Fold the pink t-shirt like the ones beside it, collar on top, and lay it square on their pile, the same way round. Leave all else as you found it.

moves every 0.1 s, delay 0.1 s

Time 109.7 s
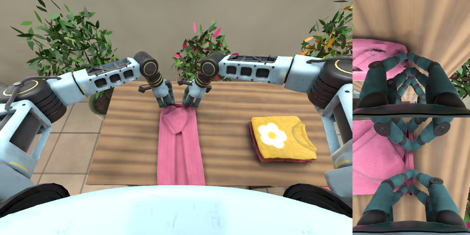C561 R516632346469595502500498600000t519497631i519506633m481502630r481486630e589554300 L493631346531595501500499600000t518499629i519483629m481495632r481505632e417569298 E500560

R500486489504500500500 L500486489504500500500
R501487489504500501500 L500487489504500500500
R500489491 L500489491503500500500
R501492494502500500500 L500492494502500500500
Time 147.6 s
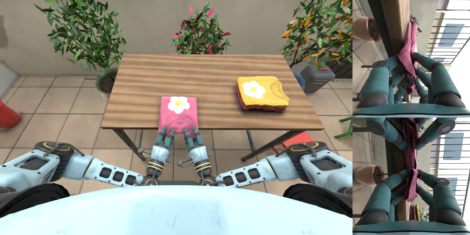C561 R516639311471500596500400500007t519491632i519514632m481512632r481489632e596599271 L493639311530501596500400500006t519508632i519485632m481487632r481511632e412601271 E500560

Rt500508499i500491499m500493499r500508499 Lt500495499m500508499r500492499
Rt500503498i500496498m500494499r500509498 Lt500498499i500503499m500504499r500494499
Rt500510495i500486494m500488495r500513494 Lt500488494i500518493m500518492r500483492
Rt500519490i500473486m500475487r500525486 Lt500480489i500529485m500530483r500471483
Rt500526485i500464478m500465478r500535477 Lt500475485i500537477m500537475r500465475
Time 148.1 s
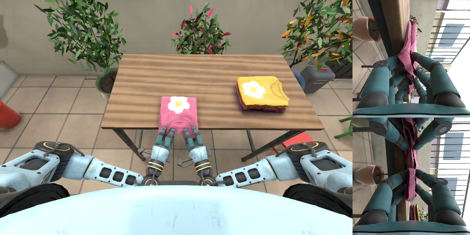C561 R516639311471500596500400500004t519492633i519512633m481512633r481491633e596599271 L493639311530501595500400501004t519506632i519486632m481489633r481509633e412601271 E500560

Rt500527484i500463476m500464476r500536475
hold
Rm500465477 Li500535478
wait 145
R500497500499500500500 L500496499499499500500
R500493501497500500500 L500492500497499500500
R500487502495500500500 L499487501495500500500
R500482503493500500500e511488506 L499484503493500500500
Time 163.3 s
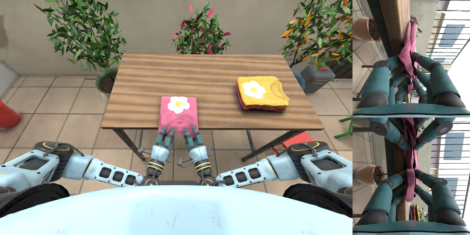C561 R516638311471501596500400501002t518493632i519511632m481511632r481491633e596598271 L493638311529502596500400502002t519506632i519487632m481490633r481508632e412601271 E500560

R501477504491500500500e513484507 L499479504491500500500
R500473506489500500500 L499475505489500500500
R500471508487500500500 L499471507488500500500r500466476
R500469509486500500500 L499470508487500500500e487482509
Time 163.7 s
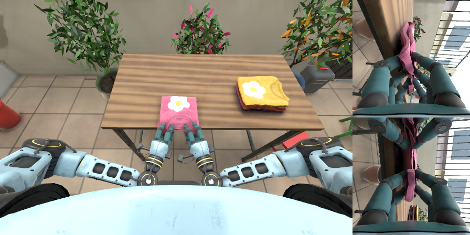C561 R516631313471511595500401512002t518493633i519511632m481510632r481491633e600593273 L493631313529512595500401513002t519505632i519487632m481490633r481508632e407597273 E500560

R499469510486500501500 L499470510486500500500
R500470512486500501500 L500471512486500500500
R500472513486500500500 L500473513486500500500
R500474514486500500500 L500474514486500500500
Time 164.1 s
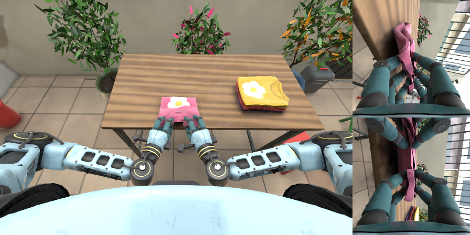C561 R516621317471527592500404529002t518493633i519511632m481510632r481491633e605587275 L493622316529528592500404529002t519505632i519487632m481489633r481508632e403591276 E500560

R500475515486500500500e506478512 L500475515486500499500
R501476516486500500500e505476513 L500476516486500499500
R501476517486500500500 L500476517485500500500
R500477518485500500500 L500476518485500500500
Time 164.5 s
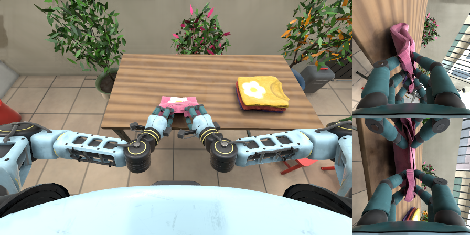C561 R516613322471542586500410544002t518493633i519511632m481510632r481491633e608579278 L493613322529543586500411545002t518505631i519487632m481489633r481507632e401585279 E500560

R500477519485500500500 L500477520485500500500
R499478521485500500500 L499478521486500500500
R500478522485500500500 L499479523485500500500
R500479523485500500500 L499478524485500500500
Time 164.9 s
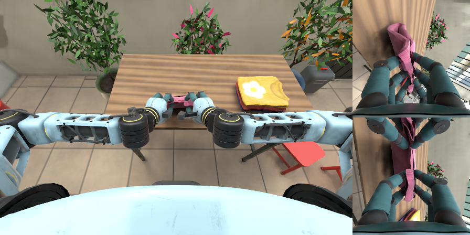C561 R516606329471557577500420559002t518492633i519510632m481510632r481491633e608572282 L493606329529557577500420560002t518505631i519486632m481489633r481507632e401577284 E500560

R500479524485500500500 L499479524485500500500
R500479524485500500500 L499479524486500500500
R500479524486500501500e493480512 L499480523486500500500r500467477
R500481524487500501500 L499480522487500500500
